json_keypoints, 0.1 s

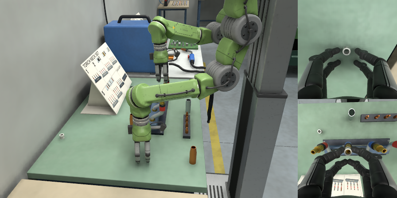R 329 -72 171, -7 0 -100, 0 100 0, 13, tips 18 -13 146, 18 17 146, -18 6 146, -18 -6 146. L 373 323 17, 0 0 -100, -17 99 0, 35, tips 18 25 146, 18 -26 147, -18 -25 147, -18 25 147. Base. Camera 230 1089 652, 13 -88 -45, -99 -13 -3
{"right": {"points": [337.8, -71.2, 290.6, 329.0, -88.2, 171.0, 329.0, -55.0, 170.9], "thumb": [18.4, -12.6, 146.4], "index": [18.4, 16.6, 146.0], "middle": [-18.4, 6.0, 145.9], "ring": [-18.4, -6.0, 145.7]}, "left": {"points": [373.1, 323.0, 137.2, 368.2, 350.1, 17.2, 377.5, 296.2, 17.1], "thumb": [18.4, 25.1, 146.2], "index": [18.4, -25.7, 146.9], "middle": [-18.4, -25.2, 146.6], "ring": [-18.4, 25.2, 146.8]}, "base": [0.0, 0.0, 0.000]}

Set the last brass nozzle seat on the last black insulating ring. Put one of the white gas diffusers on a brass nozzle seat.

{"right": {"points": [337.4, -71.3, 287.1, 328.8, -81.6, 167.5, 328.8, -61.6, 167.4], "thumb": [18.4, -8.2, 144.6], "index": [18.4, 9.9, 143.7], "middle": [-18.4, -0.5, 142.8], "ring": [-18.4, 0.3, 142.8]}, "left": {"points": [373.2, 322.9, 137.1, 368.4, 350.2, 17.2, 377.7, 296.1, 17.1], "thumb": [18.4, 25.2, 146.1], "index": [18.4, -26.2, 146.8], "middle": [-18.4, -25.0, 146.9], "ring": [-18.4, 25.4, 146.9]}, "base": [0.2, 0.1, 0.000]}
